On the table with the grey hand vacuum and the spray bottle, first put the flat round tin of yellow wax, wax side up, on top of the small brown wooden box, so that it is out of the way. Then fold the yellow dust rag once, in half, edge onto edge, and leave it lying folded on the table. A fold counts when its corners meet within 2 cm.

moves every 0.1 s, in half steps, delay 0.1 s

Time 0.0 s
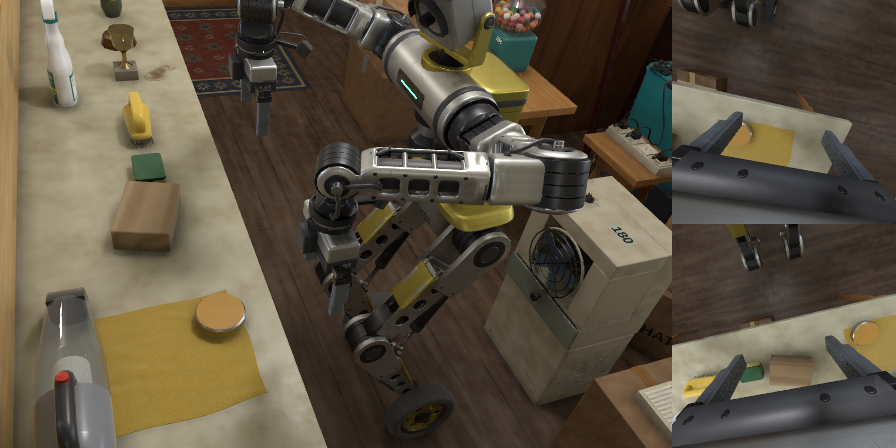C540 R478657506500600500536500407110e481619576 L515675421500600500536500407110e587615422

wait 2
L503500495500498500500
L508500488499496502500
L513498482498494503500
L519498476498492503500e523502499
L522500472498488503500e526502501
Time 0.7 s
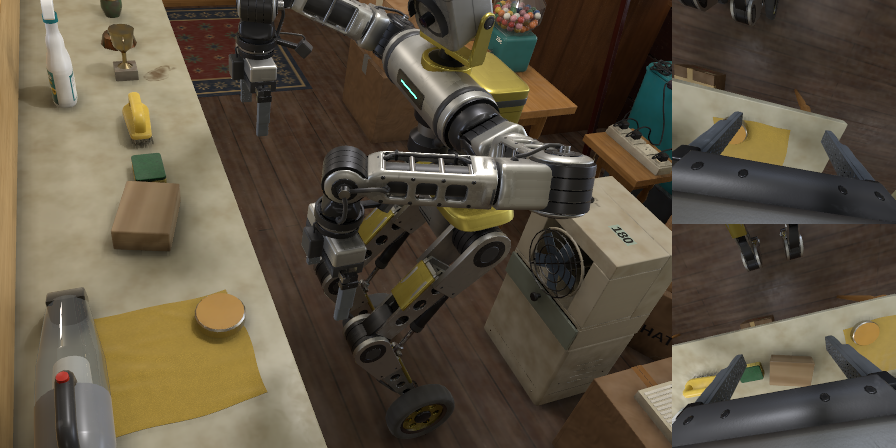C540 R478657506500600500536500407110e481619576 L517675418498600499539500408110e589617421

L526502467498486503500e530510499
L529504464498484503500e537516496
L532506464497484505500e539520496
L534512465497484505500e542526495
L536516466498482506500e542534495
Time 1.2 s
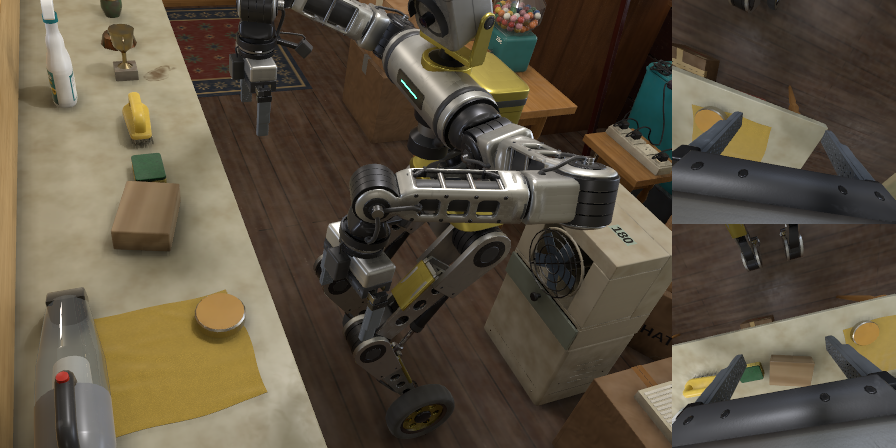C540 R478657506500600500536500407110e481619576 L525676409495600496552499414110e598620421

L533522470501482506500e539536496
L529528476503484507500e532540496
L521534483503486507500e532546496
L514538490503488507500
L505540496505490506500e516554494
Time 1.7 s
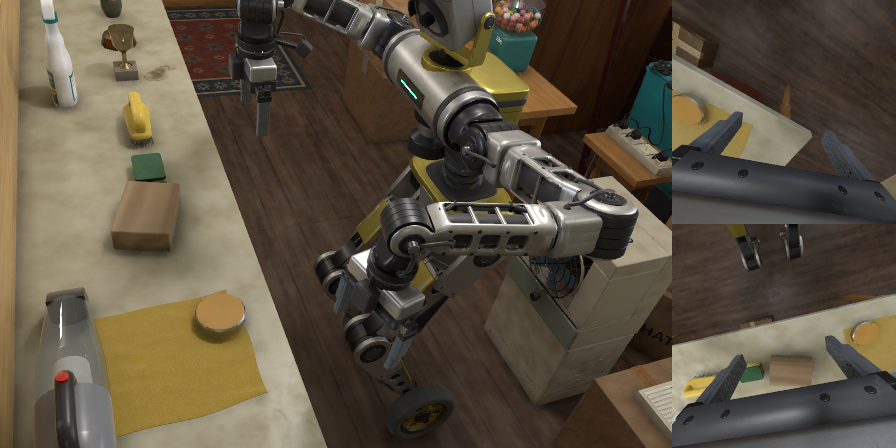C540 R478657506500600500536500407110e481619576 L533684402488599497564505423110e609631419

L494542505505492506500e509556494
L483542515504496508500e498560492
L472540522504500508500
L461536529503502507500e477558491
L451532536503504507500e467556492
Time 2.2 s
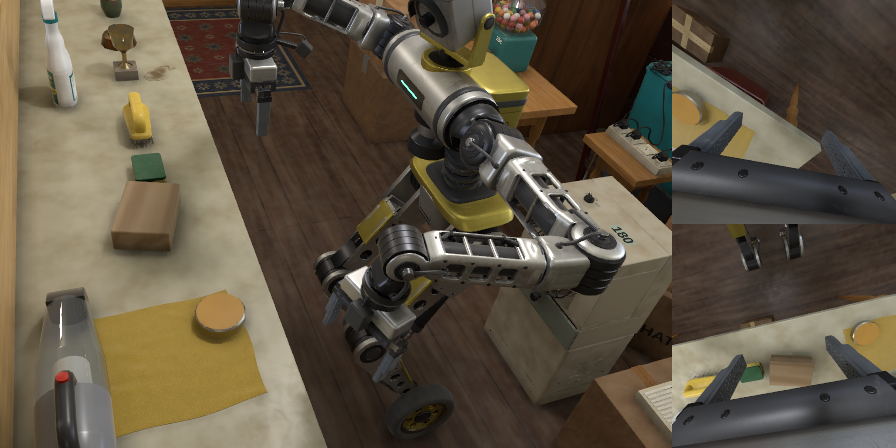C540 R478657506500600500536500407110e481619576 L528695405482598500566513426110e610646418

L442522542500508507500e460544492
L438514544497512508500e451538493
L434506547494512508500e453530494
L434502549493514510500e449522496
L434494549492514509500e446514497
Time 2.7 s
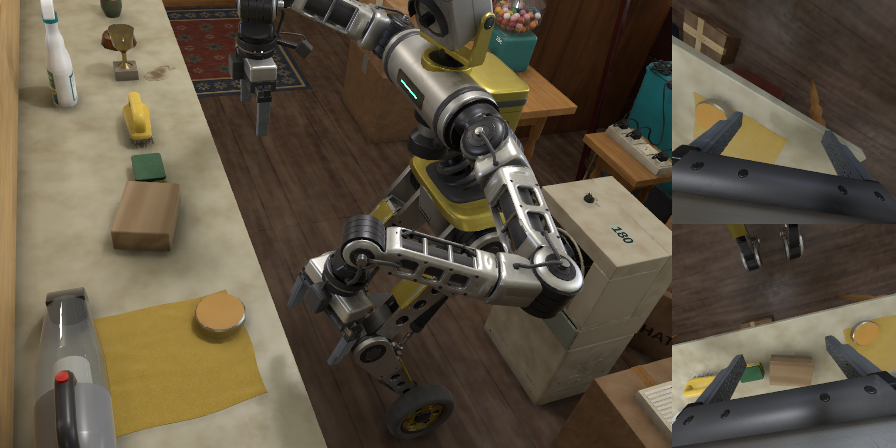C540 R478657506500600500536500407110e481619576 L512699417475597500558515420110e598658416

L438488547490514508500e445508498
L441482547489514509500e444500500
L446480546487514508500e448494501
L452478542487514508500e450488502
L458478536487512508500e456488504
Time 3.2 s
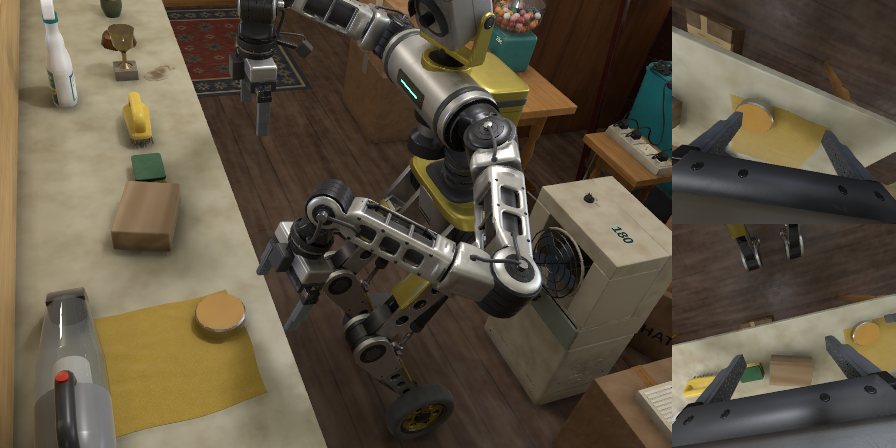C540 R478657506500600500536500407110e481619576 L496695430468594494546510412110e583660415

L464478531488510506500e461488504
L469480527489510505500e466484503
L474482523489508505500e471486504
L480484518491506506500e478488504
L486488513493504503500e487486501
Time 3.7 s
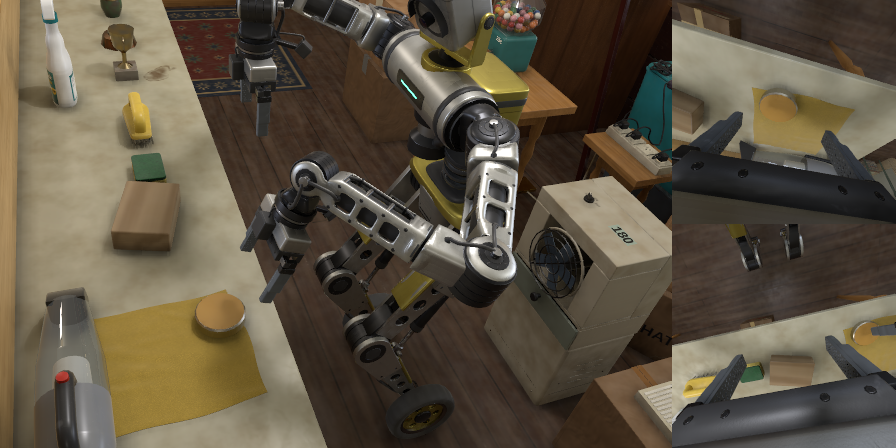C540 R478657506500600500536500407110e481619576 L487690437462592487538502407110e572656416

L492494509496504502500
L495496504
hold
L500500500
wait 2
R506500523 L485520494
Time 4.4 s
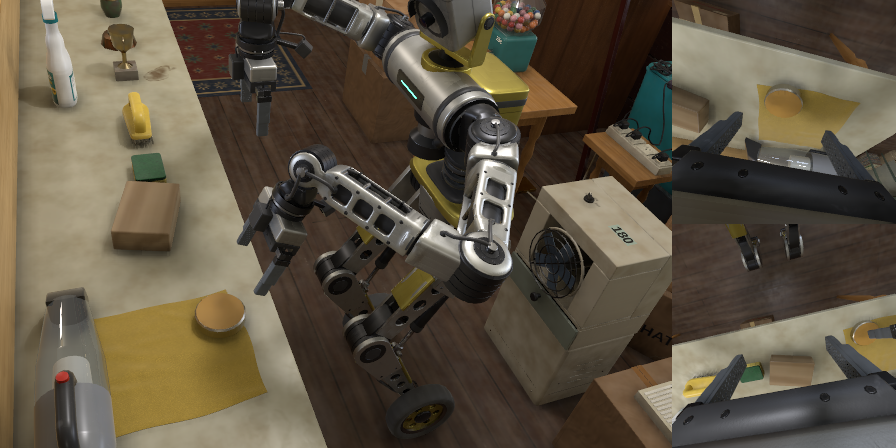C540 R478657506500600500536500407110e481619576 L485688439460591485536500407110e570654416

R509500547 L469542488
R510500563 L459560486
R515500566 L456570486
R514500563 L463572487
R510500556 L472568491
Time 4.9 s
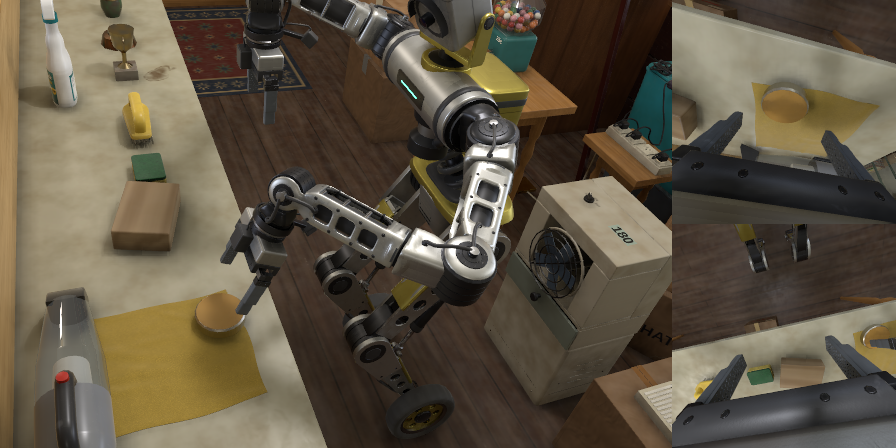C540 R480657519500600500536500407110e479619589 L477700436461591485536500407110e565659418

R508500545 L483560493
R508500535 L489550495
R505500518 L494536498
R501500506 L498526499
hold
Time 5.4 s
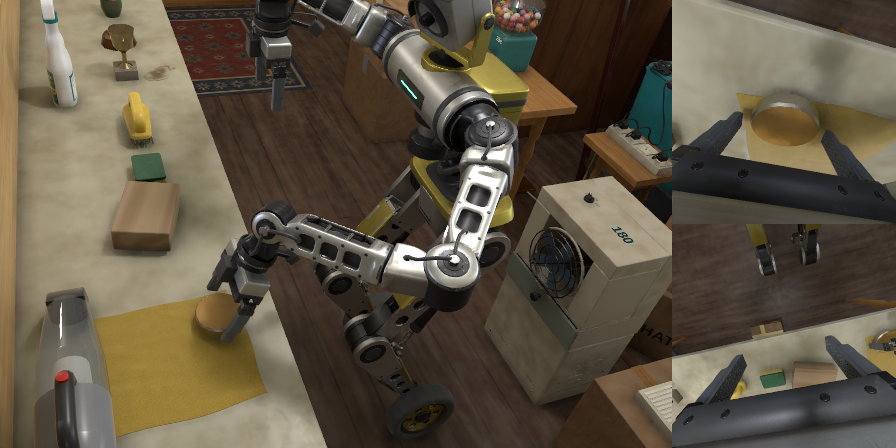C540 R482657529500600500536500407110e478621599 L472715434460591485536500407110e563665420

L500504500
L500500500
hold
L500500500500500500493
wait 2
L500500500500500500504
hold
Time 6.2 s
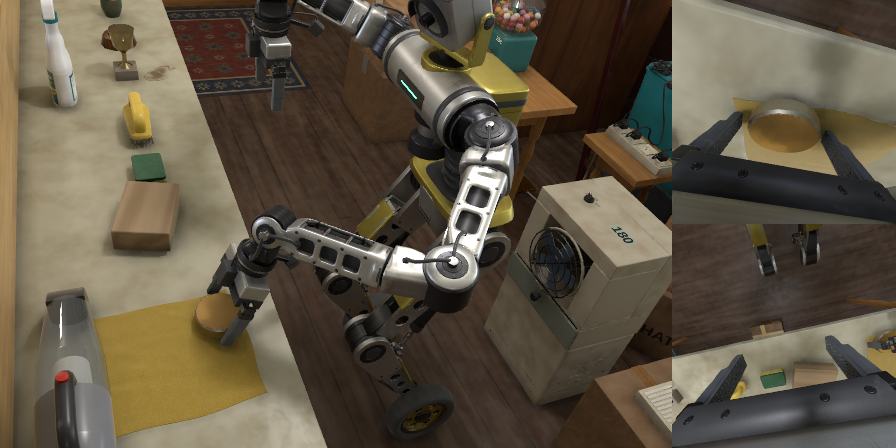C540 R482657529500600500536500407110e478621599 L472717434460591485536500407110e563666421

L500500500500500500504
L500500500500500500504
L500500500500500500504
L500500500500500500504
L500500500500500500504
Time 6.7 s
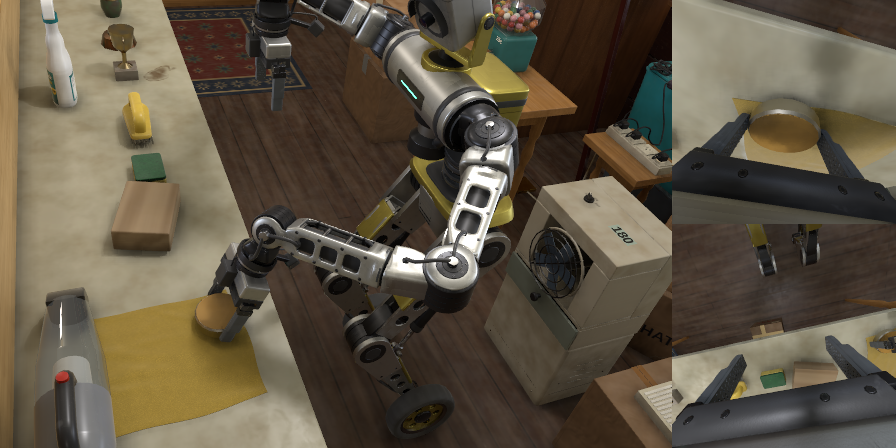C540 R482657529500600500536500407110e478621599 L472717434460591485536500407093e563666421

L500500500500500500504
L500500500500500500504
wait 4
L500472500
L500444500e496472495
L495422507
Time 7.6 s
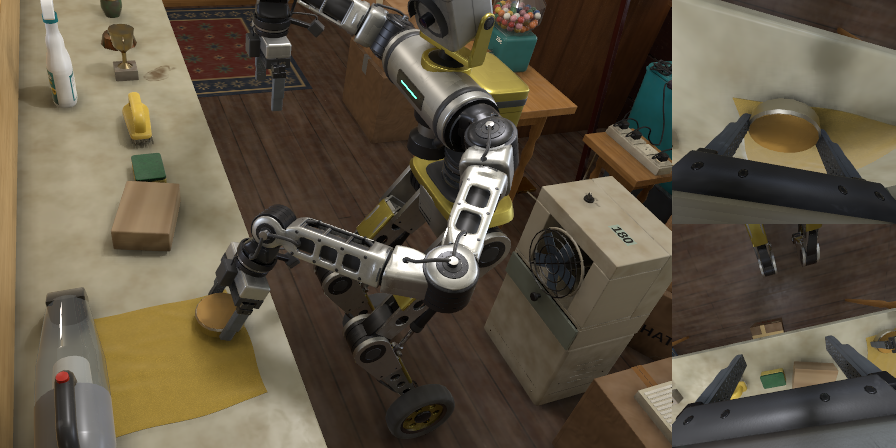C540 R482657529500600500536500407110e478621599 L472715434460591485536500407088e563665420

L487416518
L470430540
L453452560
L443476572
L439490577
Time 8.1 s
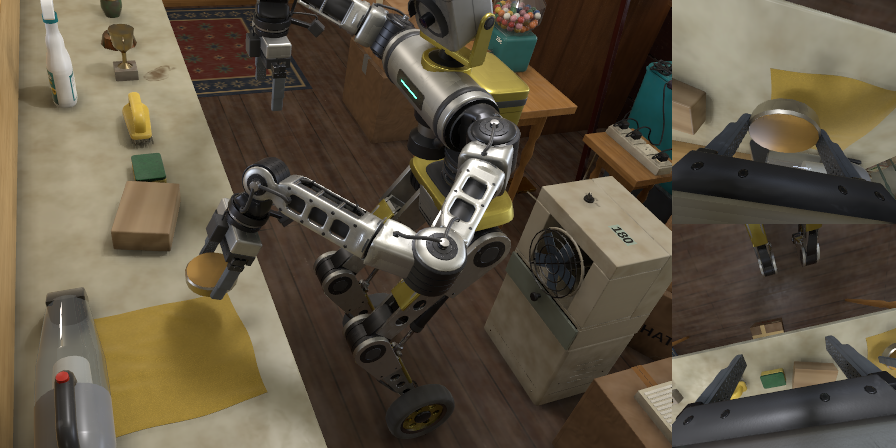C540 R482657529500600500536500407110e478620599 L466697442461591485535500407088e553659423

L440498580
L440498580e429492558
L440498580e432490563
L440496580e435492569
L440498580e439488574
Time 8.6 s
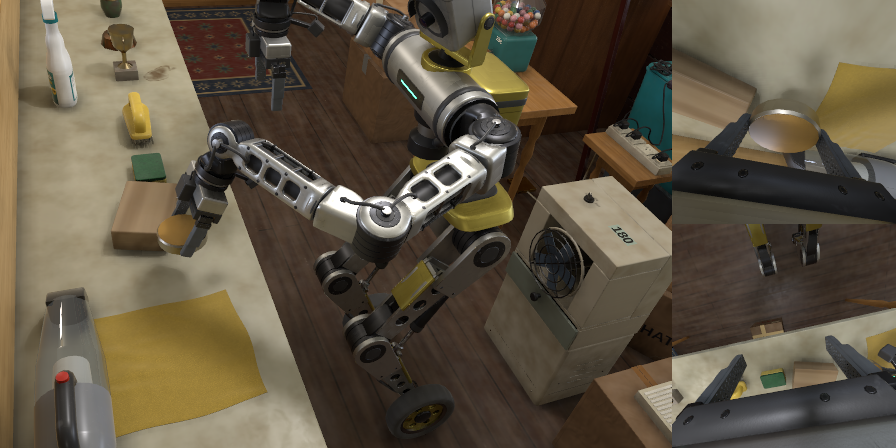C540 R482657529500600500536500407110e478620599 L449696463461591485536500407088e533657438

L439498577
L440498576
L444500573
L453510565
L462522551
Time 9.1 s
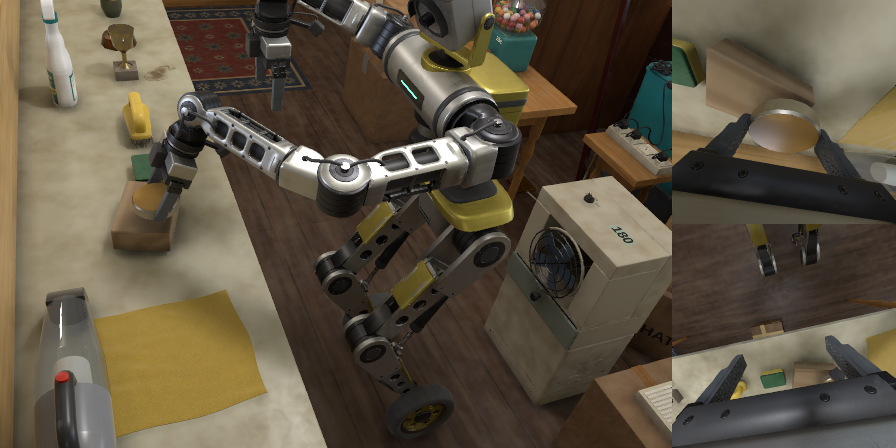C540 R482657529500600500536500407110e478620599 L433696484461591485536500407088e518655461

L473532532
L485536519
L493532507
L496522502
L499510502
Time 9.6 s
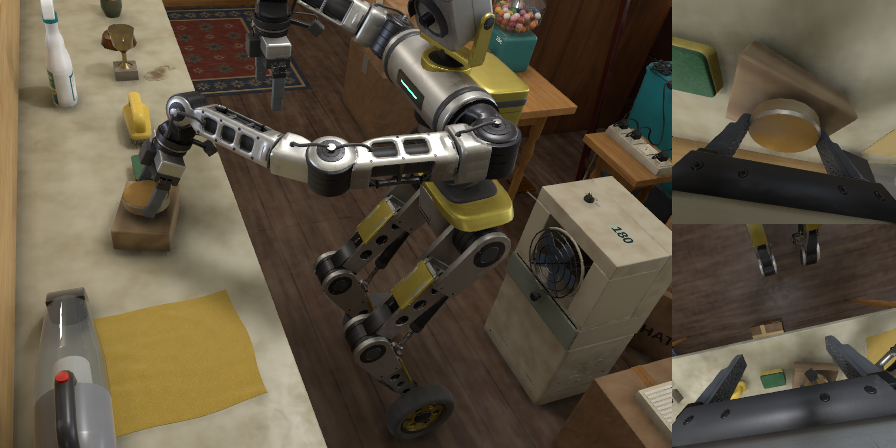C540 R482657529500600500536500407110e478620599 L426704493460591485536500407088e515657473

hold
hold
L501500498
hold
R500500500500500500460 L500500500500500500522
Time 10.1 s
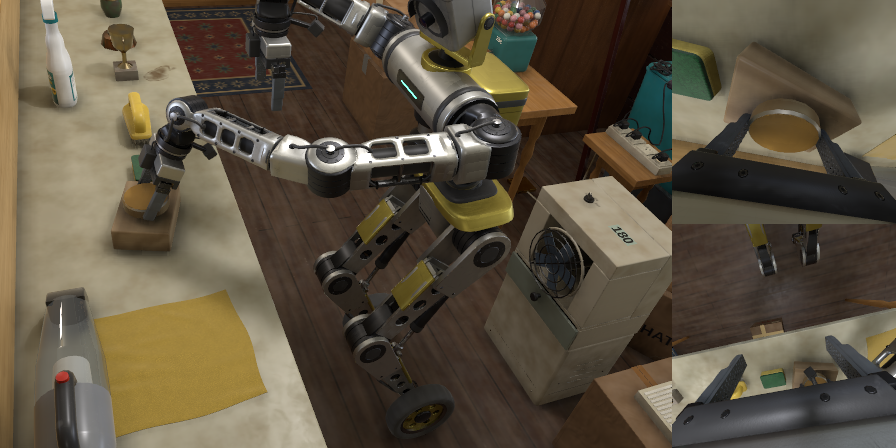C540 R482657529500600500536500407110e478620599 L426705493460591485536500407088e515658474

R500500500500500500460
R500500500500500500460
R500500500500500500460
R500500500500500500469
hold
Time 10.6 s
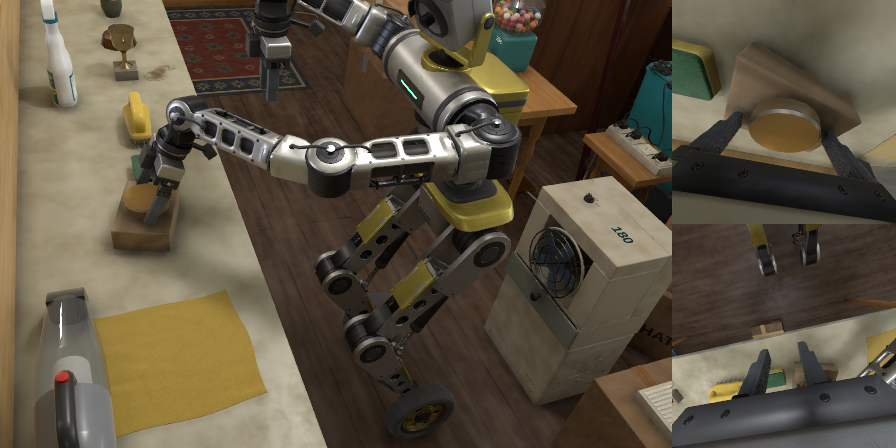C540 R482657529500600500536500407030e478621599 L426705493460591485536500407110e515658474

L500498500
L500482500
R499500497 L501462498
R500508483497498505500 L508444488
R501518467494494508500 L519438476499498497500
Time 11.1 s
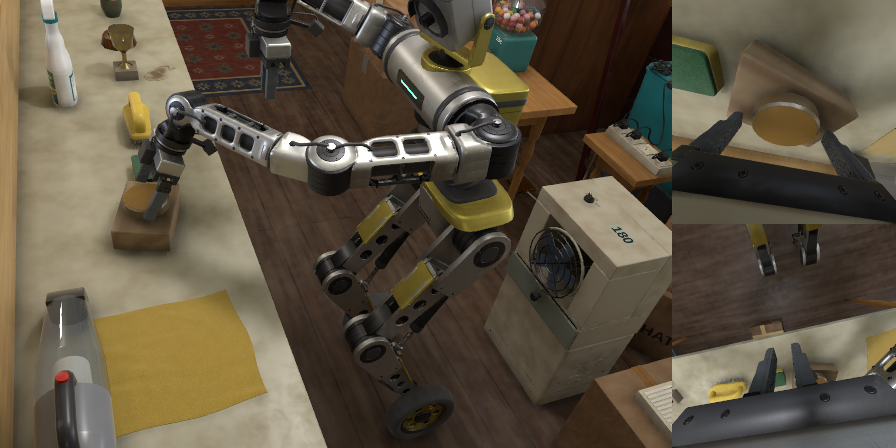C540 R482657529500600500536500407022e478620599 L426701493460591485536500407110e515656473

R500528454494492513500e498500472 L537456450501498496500e517480437
R500532444493490514500e498500467 L552480429503498495500e531496410
R498534436490488515500 L559494415503498492500e542506405
R498536433489488516500 L561500416503498492500
R500536434487490518500 L563504417503498492500
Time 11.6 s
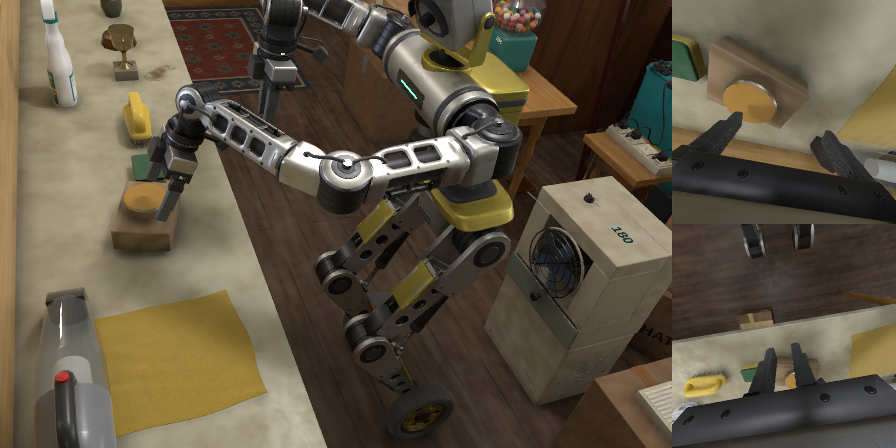C540 R482664516489599493543498410022e478621591 L437691478464592486537500407110e521653455

R501538432487490518500 L564506415503498492500
R499538431489488516500 L562504417503498492500
R499536431489488516500 L562506417503498492500
R501536432487488518500 L561506416503498492500e560498442
R501536432487488518500 L561504416503498492500
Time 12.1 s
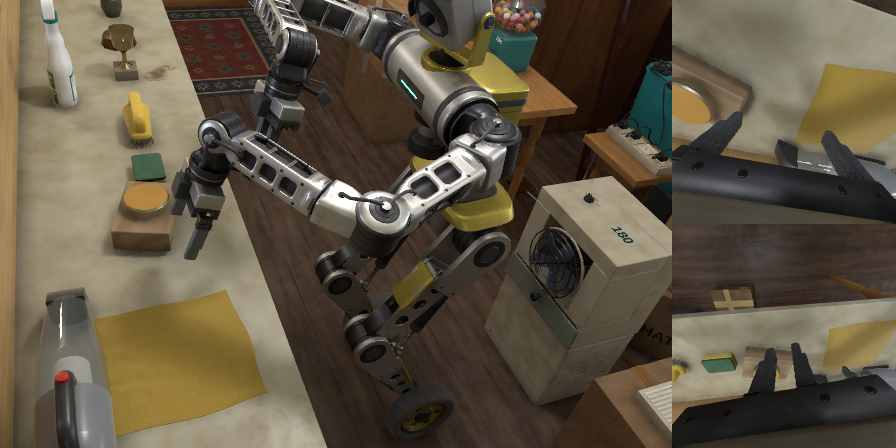C540 R482675498475595480553497415022e478625578 L454692456470594488539500408110e536656435

R501536432489488516500 L561504418502498494500
R499536431489488516500 L561506418502498494500
R499534431489490516500 L562506417503498492500
R500534434489490516500 L562504417503498492500
R500536434489488516500 L561504416502498494500
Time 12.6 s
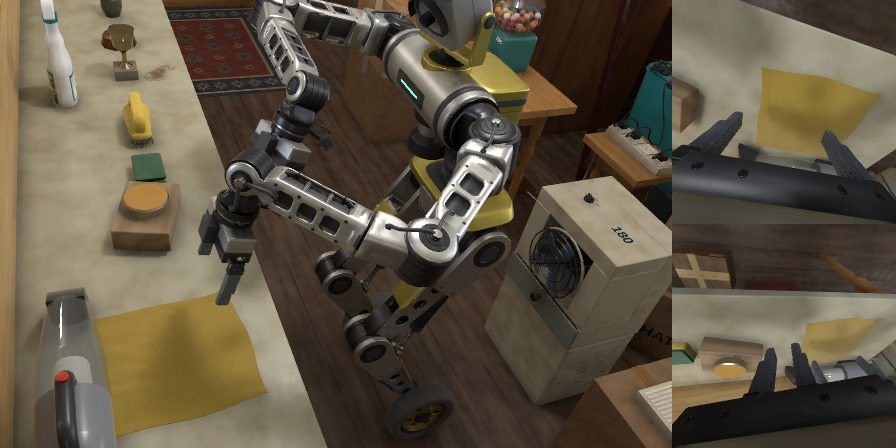C540 R482684479463587467563497422022e480630565 L471693433475596490540500408110e553656423

R498536436489488516500 L560504417502498494500
R494540442490492515500 L560504417503498492500
R488540450492494512500 L561506418503498492500
R484540460495496507500 L555510424502498494500e548492487
R483536469498498503500 L547518433501498496500e538492490
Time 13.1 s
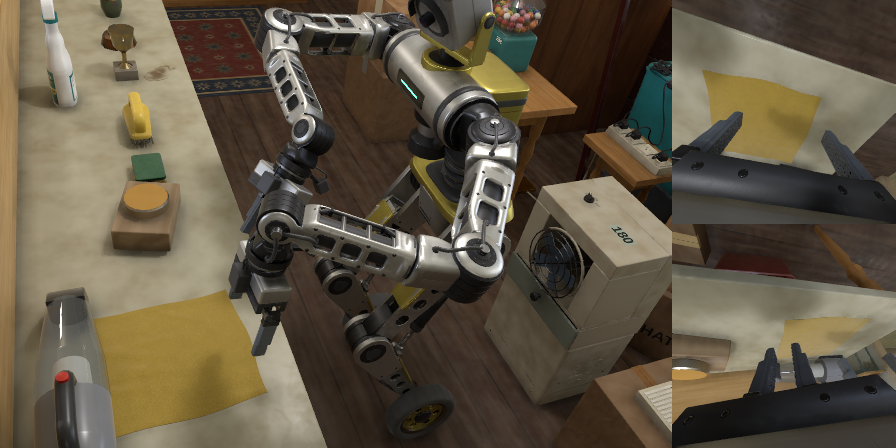C540 R481695462456578456570499428022e485637554 L488694411481598492542500409110e569656417

R483534476 L529532452502498497500
R484530481499498502500 L513546470
R486524485 L501544484
R490518490 L497536493498500499500
L497520498
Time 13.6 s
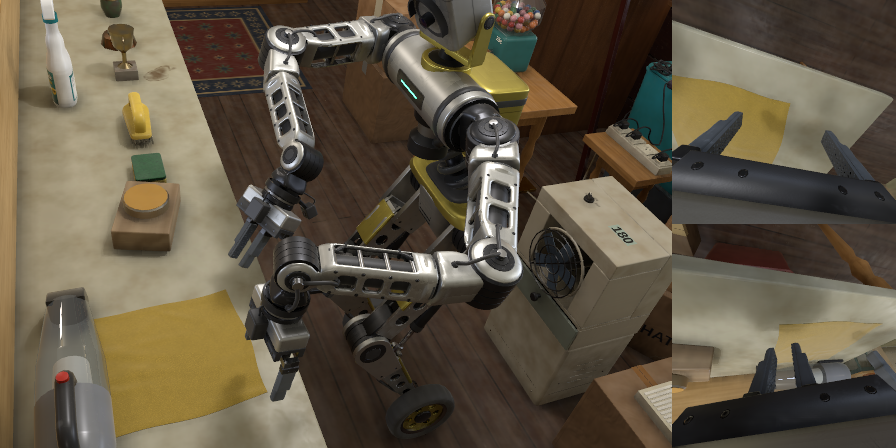C540 R477704456455577455571500429022e487644549 L495703399484598493543501410110e575657416

R498502499
hold
hold
R495512494 L497510501500500500460
R488520489 L497520498500500500460
R486526488 L497526498500500500460
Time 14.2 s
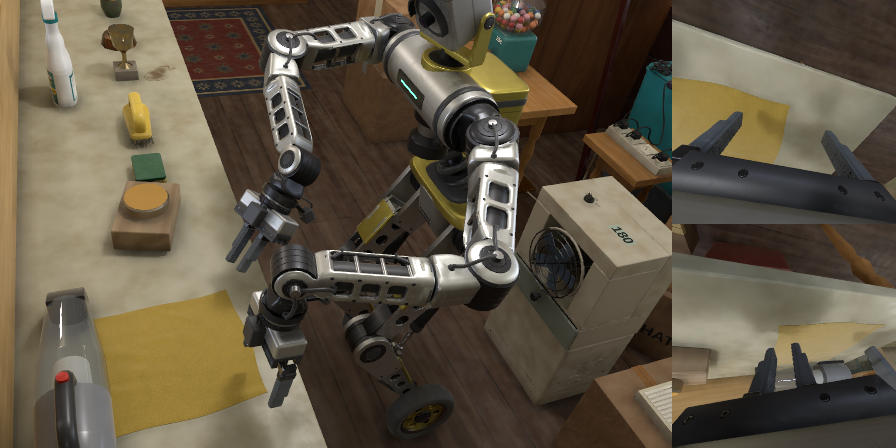C540 R476706454455577454571500429022e488645548 L495707399484598492543500410102e574658416

R487524486 L497524498500500500460
R487524486 L497526498500500500460
R485524487 L497526498500500500488
R487526486 L497526498
R487524486 L497524498
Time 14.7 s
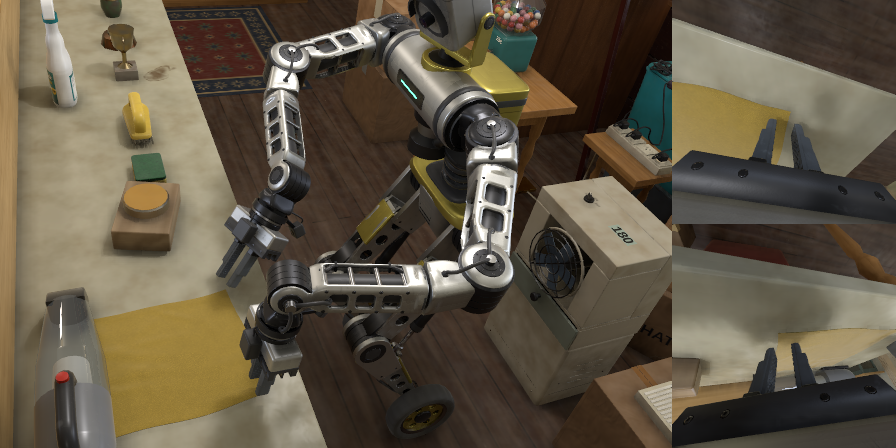C540 R472712451455577455571500429022e490650545 L494714398484599493542500409022e573660417

R488520489 L497520498
R491516492 L496516499
R496510495
R498504499 L500502500
hold
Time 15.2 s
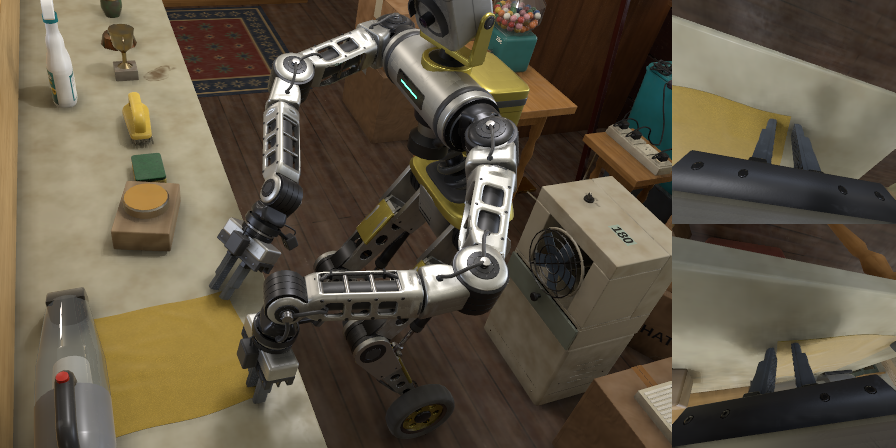C540 R470717448455576454571500429022e493654542 L493718398484598493542500409022e572662417

hold
R502504497500502500497 L499504502500500500497
R503504495 L498502506
R505504496500500500497 L498502506500500500497
R505504496 L497504505500500500497
R505504496501500498497 L497502505500500500497
